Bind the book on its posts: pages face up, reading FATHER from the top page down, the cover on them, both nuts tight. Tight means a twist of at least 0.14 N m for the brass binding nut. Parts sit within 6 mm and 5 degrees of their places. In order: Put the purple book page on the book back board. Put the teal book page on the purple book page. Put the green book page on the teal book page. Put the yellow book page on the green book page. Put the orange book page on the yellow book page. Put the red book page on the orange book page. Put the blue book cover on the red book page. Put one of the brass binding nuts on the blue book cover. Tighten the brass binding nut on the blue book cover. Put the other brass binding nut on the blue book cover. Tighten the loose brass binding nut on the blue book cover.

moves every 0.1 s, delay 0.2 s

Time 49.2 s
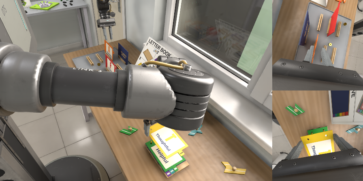C542 R522659364500600501586500550101e520560311 L453649540514589456414489450026e412553517

R500501499
hold
hold
hold
hold
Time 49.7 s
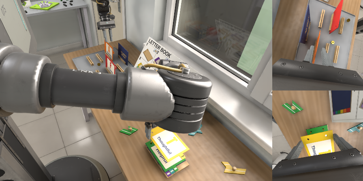C542 R523661363500600500586500550101e519562310 L452652541514589457414490451026e414557516

hold
R500506500 L500503500
R500513500 L500506500
R499521500 L499509500
R500524500500501500500 L499511499
R500524500 L499513499
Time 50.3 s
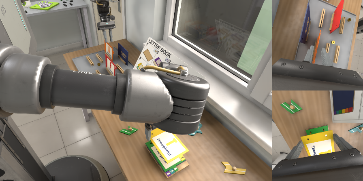C542 R523664363500600500586500550101e519564311 L452654542514589457414490451026e414559516

R500521500 L499513499
R499516500500500500500 L499512499
R500512499 L498511499
R500507500 L499507500
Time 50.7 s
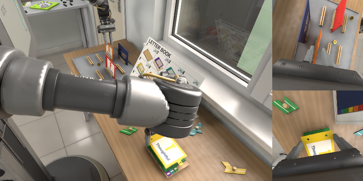C542 R523673364499600500587501550101e517570313 L452659541514589457414490451026e415563514

R500505500 L499504500
hold
hold
L500500500
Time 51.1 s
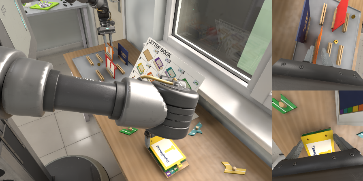C542 R523676364499600500587501550101e516572314 L451662541514589457414490451026e416566514

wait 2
R500503500 L500500500500500500474
R500506500
R499508499
R500507500500500500514
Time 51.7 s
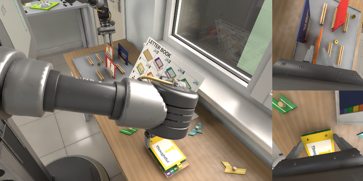C542 R523677364499600500587501550101e516573314 L451662541514589457414490451022e416566513

hold
R500502500
hold
R500499499 L500499500
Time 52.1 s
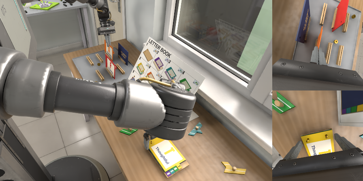C542 R523680364499600500587501550110e516574315 L451662541514589457414490451001e416566513

R500494500 L500496500
R500488500 L501490500
R500478500 L502477501
R499468501501499500500 L503464501
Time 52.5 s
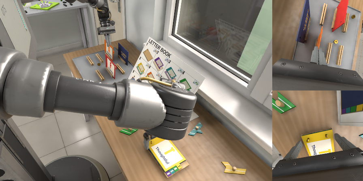C542 R523678364499600500587501550110e516574314 L451661541514589457414490451001e416566514

R497460504502496499500e509470492 L505449501
R492457508504492498500e508469491 L505441497498498501500
R484457517507486496500 L507443483494493503500
R477459525509482495500 L509453467490488506500
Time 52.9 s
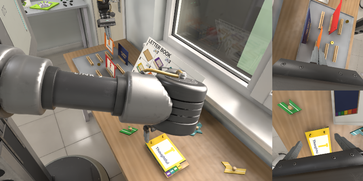C542 R522665365501600502585498553110e518566311 L453645542515589457414490450001e413554517

R471465533511479495500 L511470449487483508500
R467470539511478494500 L514483437484480509500
R463475541511478494500 L515492431483478509500
R461477543512478494500 L515497430483478508500
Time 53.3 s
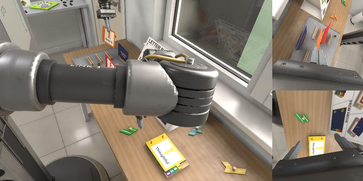C542 R513650375505599516568485571110e520556310 L457629527516584448426476438001e406541520

R461480542512478495500 L515500430483478508500
R460482542512478495500 L516502430482478508500
R460484542511478494500 L516504430482477508500
R459486542511479494500 L516505430482477509500e487519500
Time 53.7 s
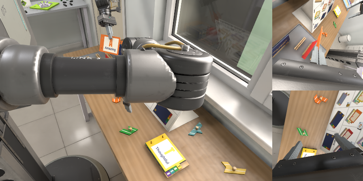C542 R497640393506594534542467585110e520554317 L463628499524573436451453427001e392547522

R459487544512479494500 L516505431482477509500e494518499
R458488543512479494500 L516506431482477508500e501519498
R462490539510481495500 L516506433484478507500e505524496
R464492535508485496500 L515506435485480507500e510525495
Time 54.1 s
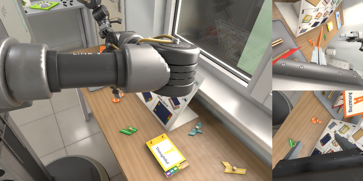C542 R480635410501587549512451586110e518557328 L470630471537561430481431430001e387554522

R470495530505491498500 L513505443488485505500
R475497525 L510504454492491503500
R484498517501499500500 L507503469
R489498510 L504502481499498501500
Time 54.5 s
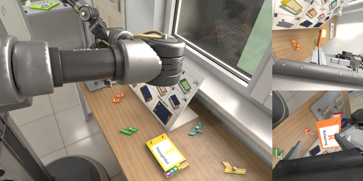C542 R467632424496582557494443582110e514560339 L475633447549552430502419441001e391563520

R496499504 L502501490
L500500496
hold
hold
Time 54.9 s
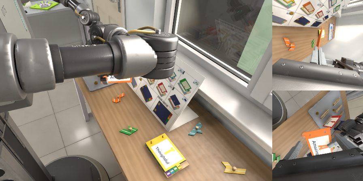C542 R463631428495582557493443582110e511560346 L477633440550552430505418443001e395567519

hold
hold
hold
R499505503
R498511507
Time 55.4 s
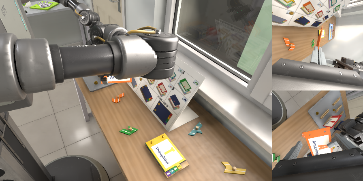C542 R463631428495582557493443582110e511560346 L477633440550552430505418443001e395567519

R498514510
R498514511
R498511508
R499508505500500500485
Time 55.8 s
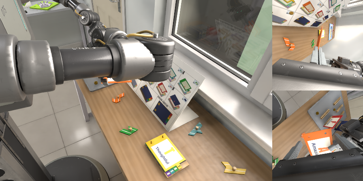C542 R463636431495582557493443582110e509563347 L477633440550552430505418443001e395567519

R500504502
R500502501
R500500500
hold
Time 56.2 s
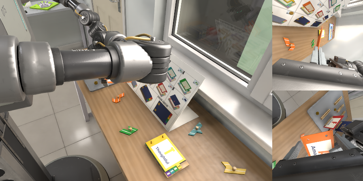C542 R462639433495582557493443582103e508566349 L477633440550552430505418443001e395567519

hold
L500500499499500500517
R500500500500500500490
R500500500 L500499500
hold
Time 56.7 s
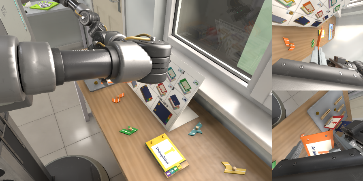C542 R462639433495582557493443582101e508566349 L477633440550551430505418443010e395567519

L500499501
L500497503
R501500499500501500500 L499494508
R505500494499503500500 L498490516501501499500
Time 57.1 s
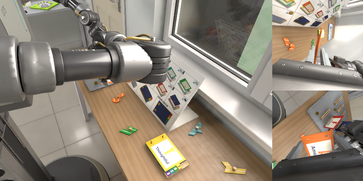C542 R462639433495582557493443582101e508566349 L477633440550551430505418443018e395567519

R511500487497506501500 L496487524503503499508
R524501474494512503500 L493488530507509496500
R536503461491518505500 L490493534512516494500
R545505451489522506500e516484470 L488499536516522492500
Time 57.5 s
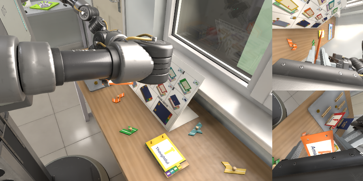C542 R467639428499584554502446584101e510565346 L475628450548553430499420439026e390562521

R548507447487524507500 L486503538519526490500
R549508445486524507500 L485506539521527490500
R548509445486525507500 L485509540521528489500
R547510446487525507500 L485512539521528490500
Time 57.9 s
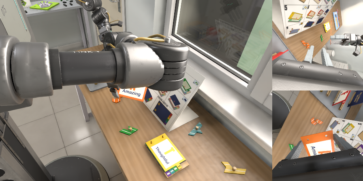C542 R483641410505591541530460586101e515560336 L471629463534563431472436428026e390556522

R547512446487525507500 L486516538521528490500e513485499
R547514446487524507500 L487521536521528490500
R545517447487524506500 L489525535521528489500
R542521450487523506500 L490528529519524491500
